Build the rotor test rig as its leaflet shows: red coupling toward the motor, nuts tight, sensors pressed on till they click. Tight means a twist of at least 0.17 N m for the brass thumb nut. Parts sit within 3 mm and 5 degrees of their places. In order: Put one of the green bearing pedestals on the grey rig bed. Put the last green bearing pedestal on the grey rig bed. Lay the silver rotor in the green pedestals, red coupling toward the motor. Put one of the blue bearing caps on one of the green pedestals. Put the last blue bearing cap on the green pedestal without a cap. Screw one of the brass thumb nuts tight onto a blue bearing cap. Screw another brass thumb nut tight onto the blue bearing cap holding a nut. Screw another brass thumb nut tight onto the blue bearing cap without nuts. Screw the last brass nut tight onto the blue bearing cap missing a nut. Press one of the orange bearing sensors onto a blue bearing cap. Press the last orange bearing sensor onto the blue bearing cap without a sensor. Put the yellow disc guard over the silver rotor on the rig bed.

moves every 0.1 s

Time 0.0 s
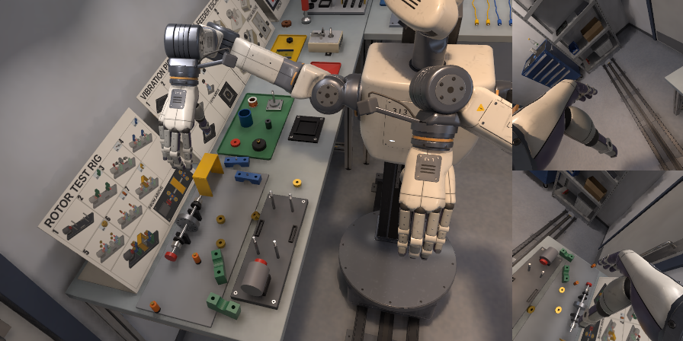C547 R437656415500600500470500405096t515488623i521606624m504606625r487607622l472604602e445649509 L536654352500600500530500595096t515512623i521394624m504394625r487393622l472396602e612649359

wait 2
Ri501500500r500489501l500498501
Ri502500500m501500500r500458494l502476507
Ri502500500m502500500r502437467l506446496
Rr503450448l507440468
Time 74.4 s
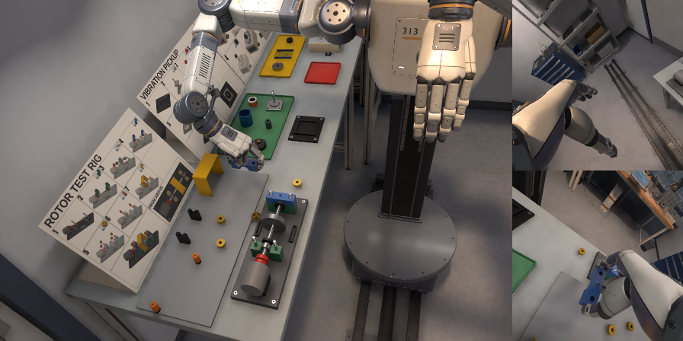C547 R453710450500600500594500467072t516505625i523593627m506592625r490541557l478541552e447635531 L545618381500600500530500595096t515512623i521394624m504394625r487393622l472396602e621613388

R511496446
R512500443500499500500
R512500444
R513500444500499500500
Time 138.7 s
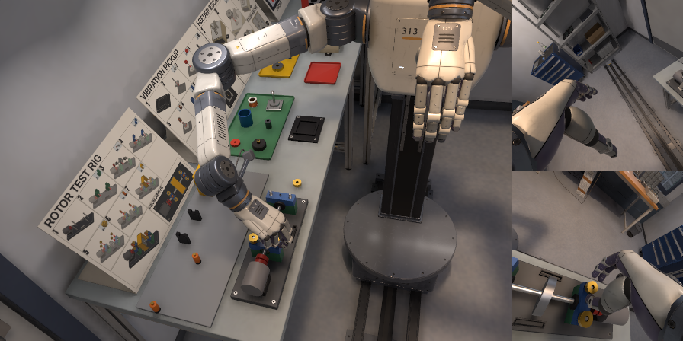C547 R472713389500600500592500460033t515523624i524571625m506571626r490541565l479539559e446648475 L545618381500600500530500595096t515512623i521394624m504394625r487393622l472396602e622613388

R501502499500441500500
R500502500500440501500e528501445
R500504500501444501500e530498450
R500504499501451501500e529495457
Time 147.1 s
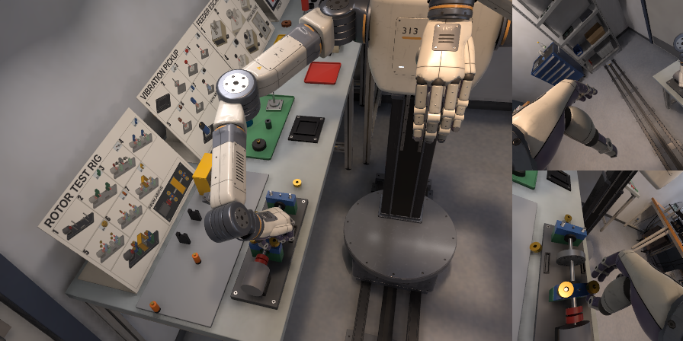C547 R472715389500600500576500565030t515524624i524569626m506570626r490540566l478539559e461650447 L545618381500600500530500595096t515512623i521394624m504394625r487393622l472396602e622613387

R500502500500502500500i500494500m500494500
R499501500500504500500t500503501i500494500m500494500
R500501500500507500500t500503501i500494500m500494500
R500501500500512500500t500504500i500496500m500494500
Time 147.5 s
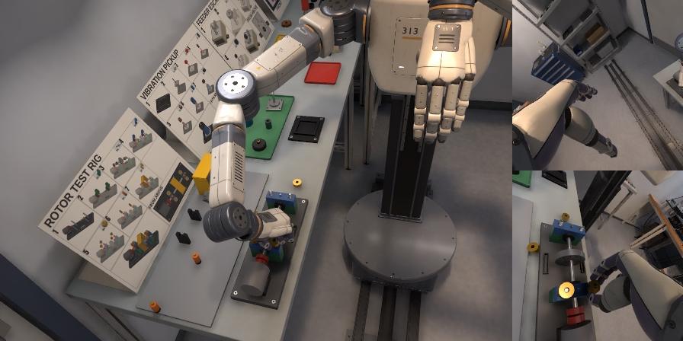C547 R472716389500600500580500560019t515528625i524562626m506562626r490540566l478539559e460650448 L545618380500600500530500595096t515512623i521394624m504394625r487393622l472396602e622613387

R500501500500519500500t500501499i500500499m500494499
R499501500500529500500t501507499i499496499m500498499
R499501500499543500500t502516496i499492498m500494497r500500498l501500499e476499535
R499500501499556500500t503524492i498488496m499491495r500500497l501500497
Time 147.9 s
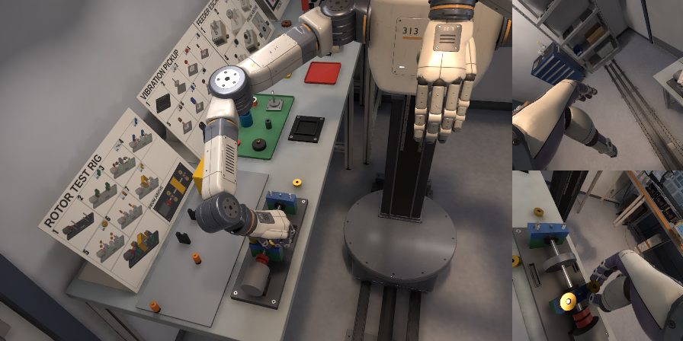C547 R472716389499600500597501525017t514529625i524561626m507560626r490540565l479539559e454651457 L545619380500600500530500595096t515512623i521394624m504394625r487393622l472396602e622613387

R499500501500562499500t503526491i498487495m499489495e471494556
R499500501500562499500r500500497l501500497
R500499501499557499500t505524492r500500497
R501499501499550500500t506524492l500500498e487484540
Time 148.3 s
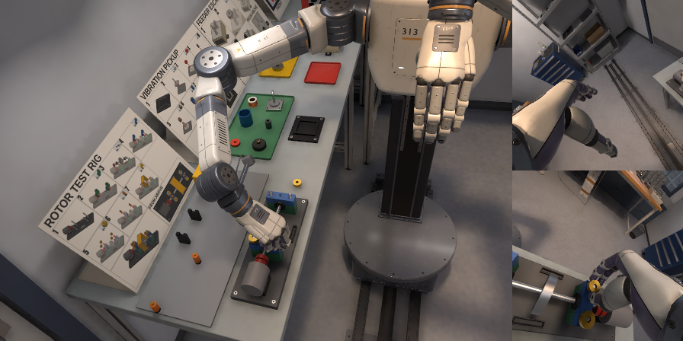C547 R472716389499600501584501446015t513530624i524560625m506560625r490540561l479539555e445648477 L545619380500600500530500595096t515512623i521394624m504394625r487393622l472396602e622613387

R501500501499544500500i497487496r500500497l500500498
R501500501500539500500
R501500502499535499500r500501497l500501498
R501500502500532500500e499486507
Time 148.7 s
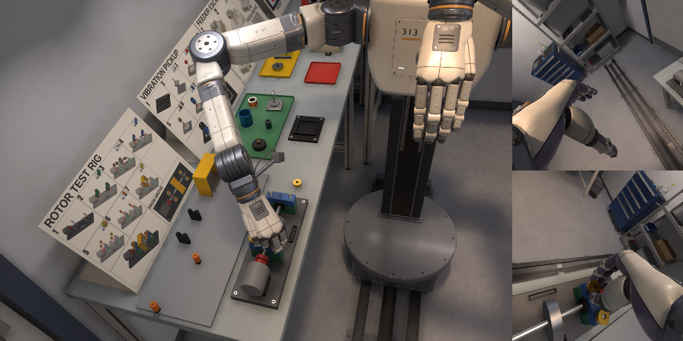C547 R471716389500600500542500409015t513530624i524561626m506559625r491540559l479540553e443642486 L545618380500600500530500595096t515512623i521394624m504394625r487393622l472396602e621614388

R502500501500531500500
R503500501500531500500t506523492i498486495r499501499l500501499e501491497
R503500501500533500500
R503500501500533500500
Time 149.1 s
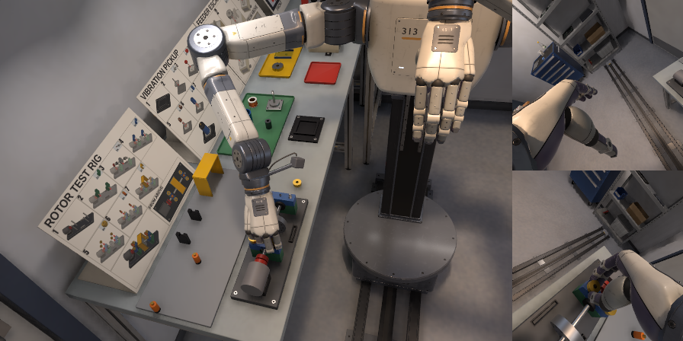C547 R471716389501600500500500400015t513530624i524561626m506560626r490541557l478541552e442639486 L545619380500600500530500595096t515512623i521394624m504394625r487393622l472396602e621614387

R503500501500537500500r500501499l500501499
R503500500500545501500
R503501500501553501500e510506463
R503500499501560500500
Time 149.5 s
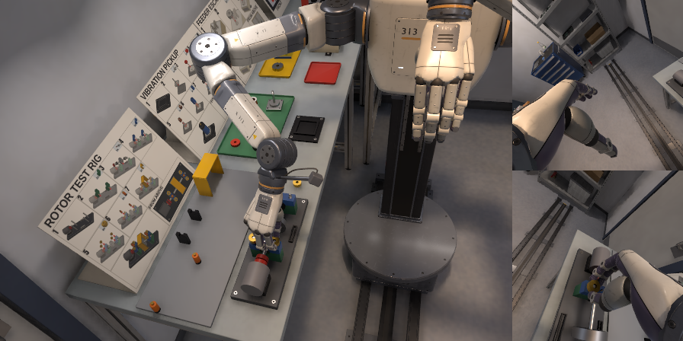C547 R471716389501600500443500418015t514530624i524561626m506560625r490542556l478542551e444642478 L545618381500600500530500595096t515512623i521394624m504394625r487393622l472396602e621613388

R503500499501563500500e520504447
R503500499501565501500t507524492r500501500
R503500498501564501500e527508449
R502500498501565501500
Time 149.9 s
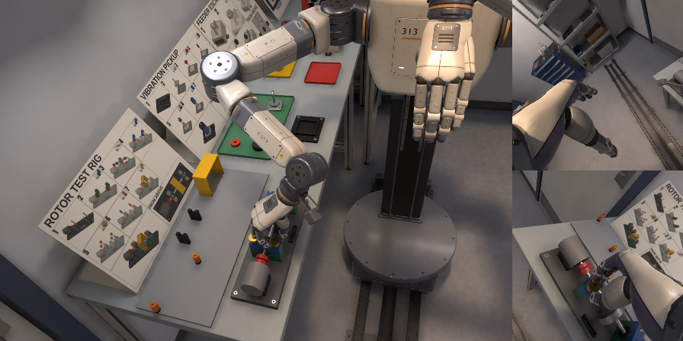C547 R471716390501600499400501491015t514530625i524561626m506559625r490543556l478542551e453645459 L545618381500600500530500595096t515512623i521394624m504394625r487393622l472396602e621613388

R502500498501562500500e527513462
R502501498501555500500e525503467
R501501498501545500500e521492473
R501500498501527500500
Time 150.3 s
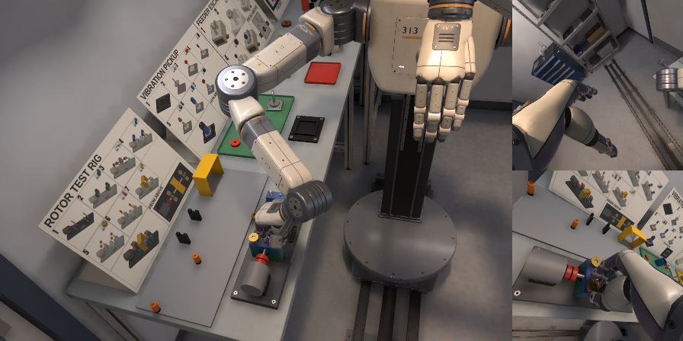C547 R472716390500600500422500562015t515530625i524561626m506559625r490543556l478542551e462646446 L545618381500600500530500595096t515512623i521394624m504394625r487393622l472396602e622613387

Rt506523492i497485494
hold
hold
hold
